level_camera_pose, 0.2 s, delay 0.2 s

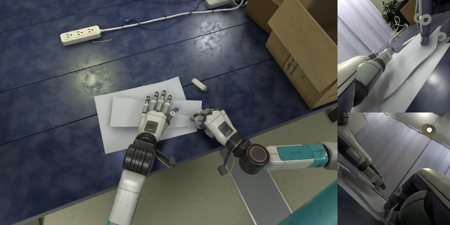R 116 829 426, -54 61 57, -42 -79 45, 0, tips 14 42 123, 24 51 120, 5 50 124, -8 28 64, -17 31 56. L 4 865 421, 10 90 41, -21 43 -88, 26, tips 56 -104 74, 27 -140 92, 5 -151 96, -18 -141 93, -40 -121 80. Camera 1596, 3 88 47, 100 -4 0
R529707356446561557458421545000t500500500i500500500m500500500r500500500l500500500 L501716355510590541479543412026t500500500i500500500m500500500r500500500l500500500

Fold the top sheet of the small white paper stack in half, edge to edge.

Rt502515494i499496498m500491496r500500499l501500501 L507724356510591541477542412027
